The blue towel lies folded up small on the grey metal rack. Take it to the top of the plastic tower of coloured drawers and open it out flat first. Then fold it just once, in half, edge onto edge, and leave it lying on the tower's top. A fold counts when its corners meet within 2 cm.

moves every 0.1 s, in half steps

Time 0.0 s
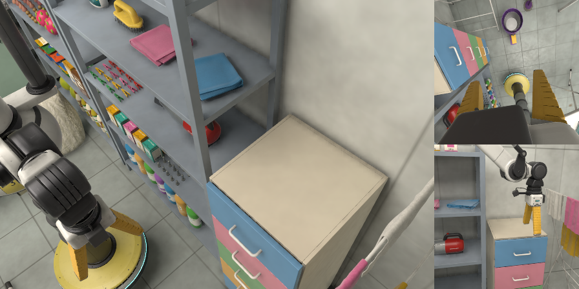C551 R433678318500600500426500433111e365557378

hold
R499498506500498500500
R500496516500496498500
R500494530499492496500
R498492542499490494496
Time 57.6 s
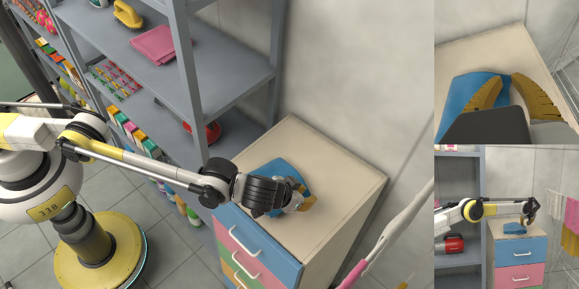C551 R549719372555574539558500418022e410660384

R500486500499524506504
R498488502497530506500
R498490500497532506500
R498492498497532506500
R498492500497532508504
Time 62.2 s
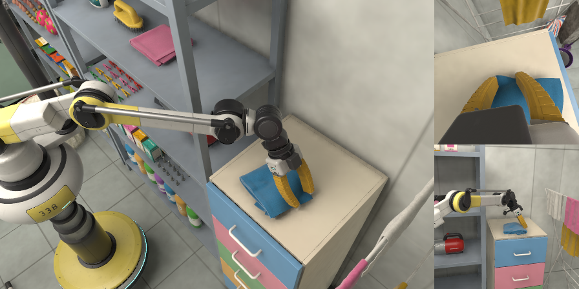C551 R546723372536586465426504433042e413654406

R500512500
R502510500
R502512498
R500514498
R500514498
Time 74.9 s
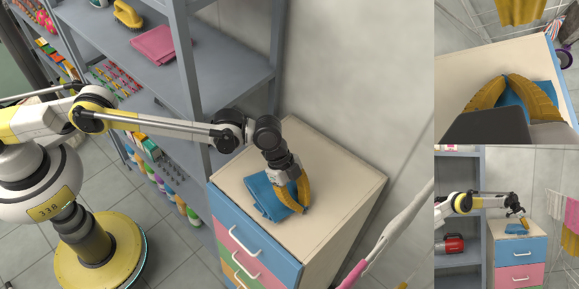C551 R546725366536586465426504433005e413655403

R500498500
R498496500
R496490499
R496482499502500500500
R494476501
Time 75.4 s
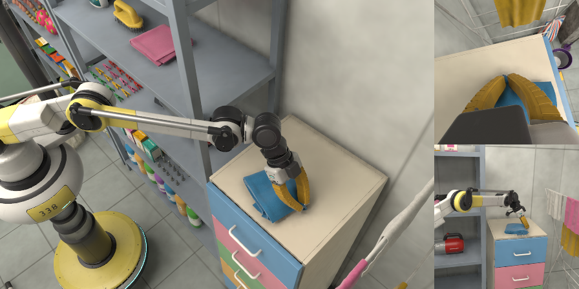C551 R545723366536587465426504433005e412653403

R494472501504500501500
R492470503504500501500
R492472503506500501500
R491472505506500503500
R489472505508498503500
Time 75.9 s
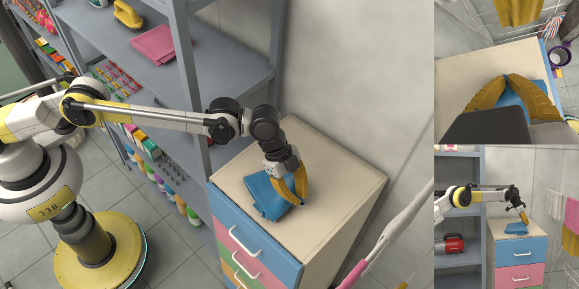C551 R543715367535589470426506433005e410647403

R489472507508498503500
R487472506508500503500
R486474510508500503500
R485474510506500501500
R487476508506500501500
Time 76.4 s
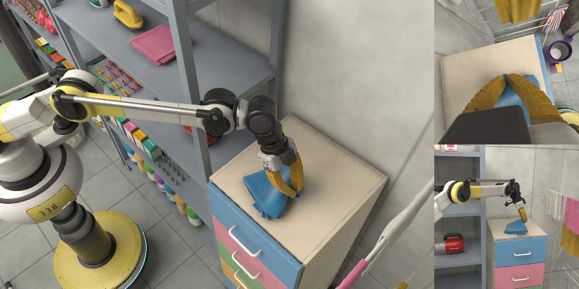C551 R539707369533591476426509433005e408641402

R489482507506500503500
R493488505
R495490503504498501500
R496494501
R498498500500500500500
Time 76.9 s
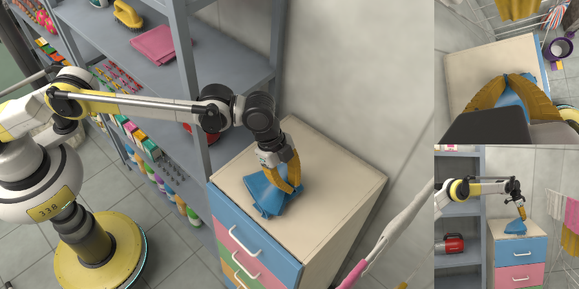C551 R537705370533592479426511433005e406638402

hold
hold
hold
hold
hold
R498496500
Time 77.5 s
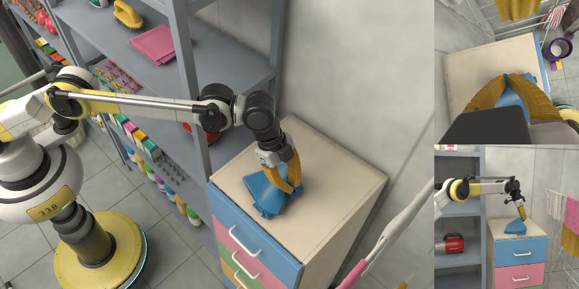C551 R537705370532592478426510433005e406638402

R496492501502500500500
R494486503504500501500
R493482505504500501500
R491476507506500499500
R489472509508498499500
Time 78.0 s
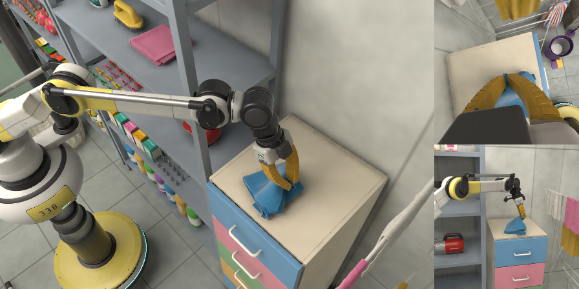C551 R536701371533593481426513434005e405635402

R485466508508498499500
R485462510508500499500
R484462512508500501500
R484462514510500501500
R484462512510498499500
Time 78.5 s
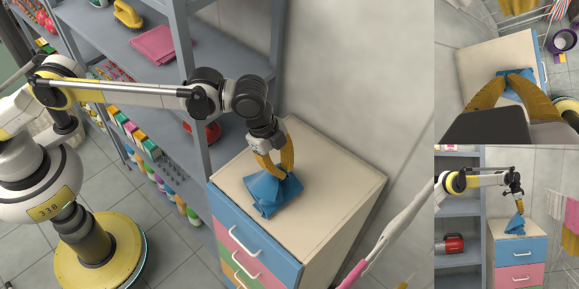C551 R532691374533594489427518434005e401629401

R482460512510498499500
R482460512510500499500
R484462514510500499500
R484462514510498499500
R482462512510498501500
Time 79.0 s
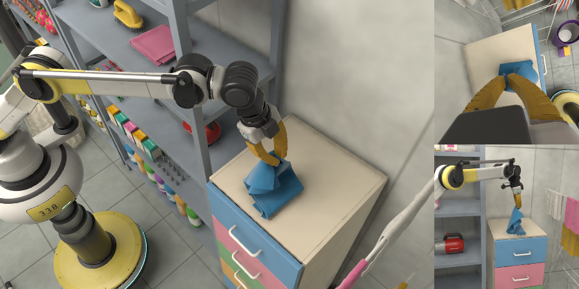C551 R528681378533594497427523435005e396622401

R484462512510498501500
R486464514510496499500
R482464514512496500500
R480464511512498502500
R482464512512498502500
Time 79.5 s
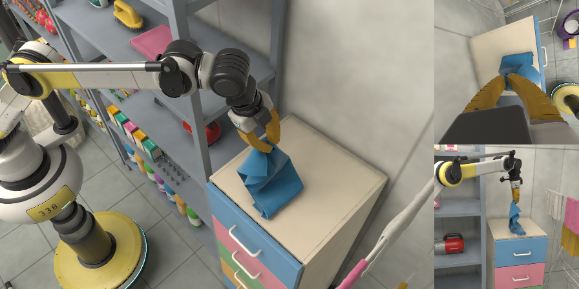C551 R523671381533594506429529436005e393619400

R484462514512496502500
R482462516510496499500
R482464516510498499500
R482464516512498502500
R482464516512496502500
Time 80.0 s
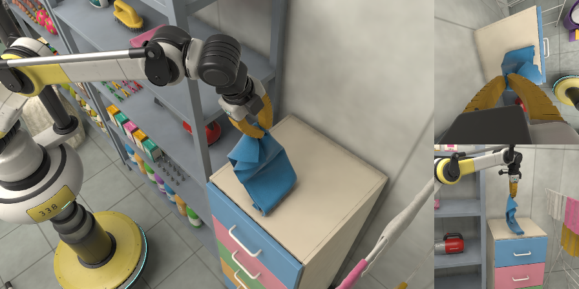C551 R518662385532593516430535437005e390616399

R484466516512496502500
R481464518512496502500
R481466520512496502500
R479466519510496501500
R477468521510496501500
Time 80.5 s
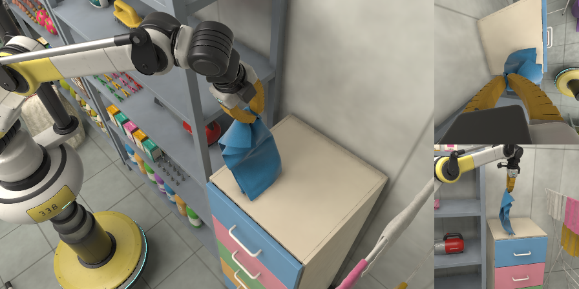C551 R513651390530591527432541439005e388614399

R477468523512496504500
R479468521512496504500
R481468520510496501500
R479470517510496501500
R482476516508496503500
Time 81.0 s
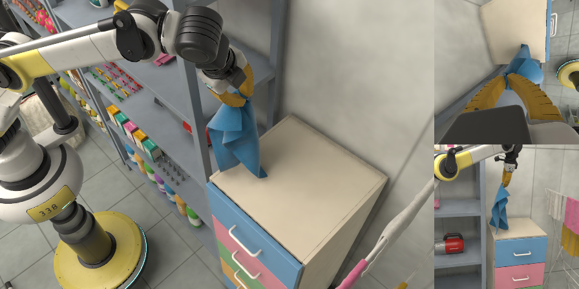C551 R507643396527589536433545440005e386612399

R486482512508496503500
R488486513
R490488511504498501500
R493492509504498501500
hold
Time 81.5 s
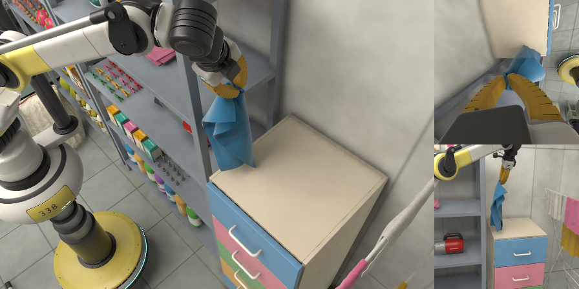C551 R504639399525588541434546441005e385611399

R500500500502500500500
hold
hold
R500500500
hold
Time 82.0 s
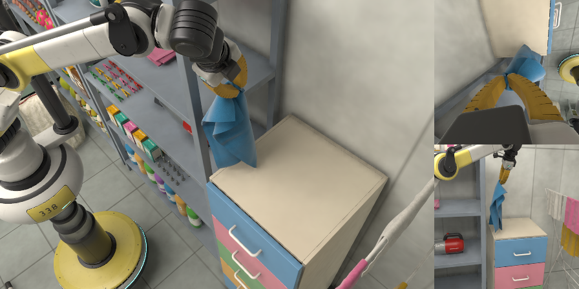C551 R504639399525587542434547441005e385611399

hold
hold
hold
hold
hold
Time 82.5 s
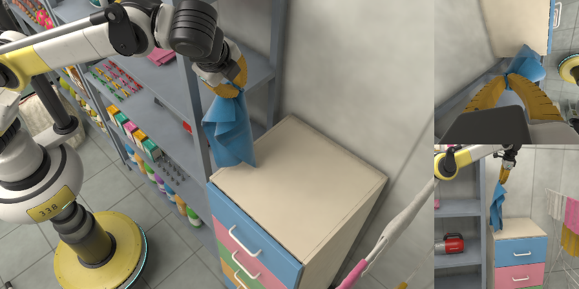C551 R504639399525587542434547441005e385611399

hold
hold
hold
hold
hold
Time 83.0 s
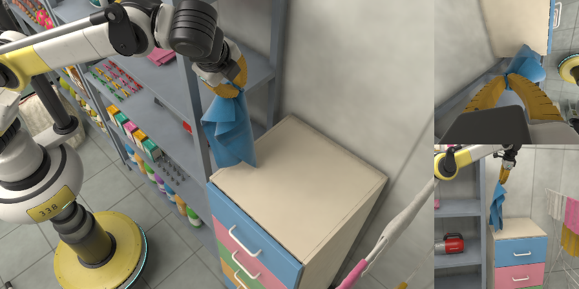C551 R504639399525587542434547441005e385611399

hold
hold
hold
hold
hold
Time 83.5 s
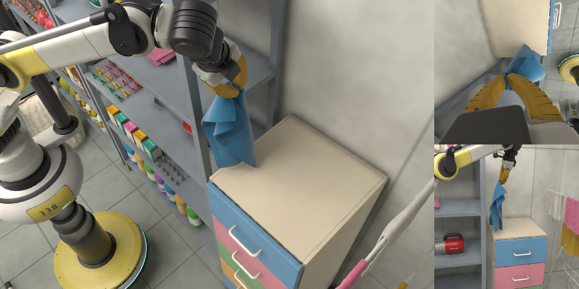C551 R504639399525587542434547441005e385611399

hold
hold
hold
hold
hold
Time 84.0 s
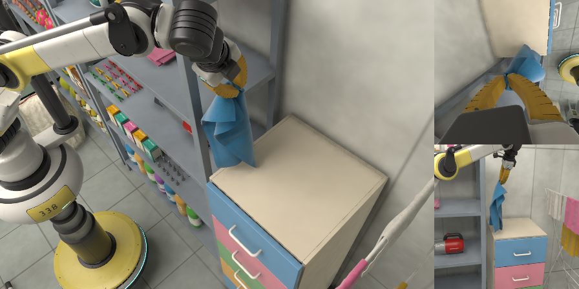C551 R504639399525587542434547441005e385611399

hold
hold
hold
hold
hold
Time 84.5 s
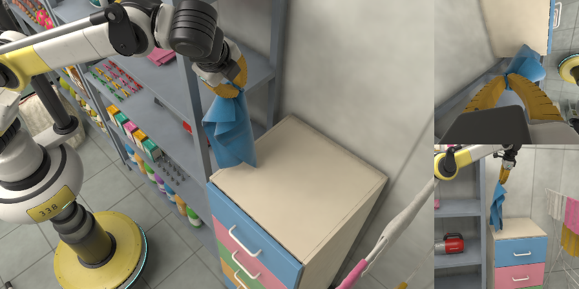C551 R504639399525587542434547441005e385611399

hold
hold
hold
hold
hold
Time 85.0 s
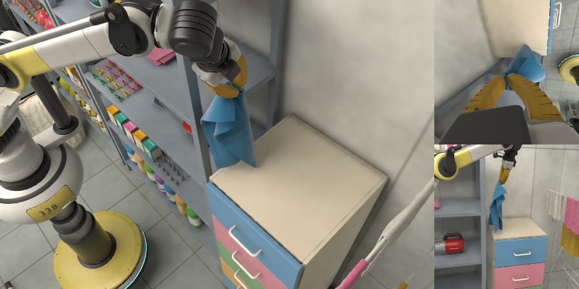C551 R504639399525587542434547441005e385611399

hold
hold
hold
hold
hold
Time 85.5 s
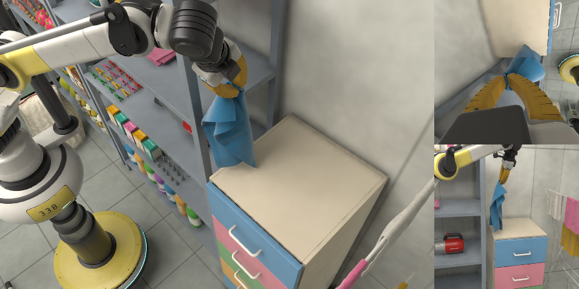C551 R504639399525587542434547441005e385611399

hold
hold
hold
hold
hold
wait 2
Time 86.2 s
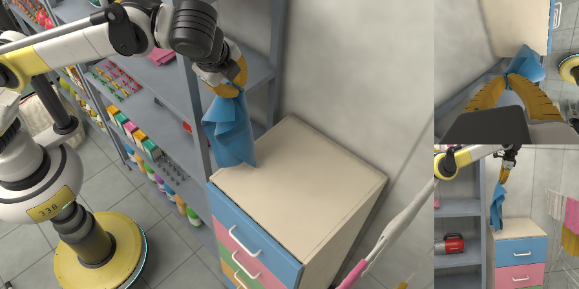C551 R504639399525587542434547441005e385611399

hold
hold
hold
hold
hold
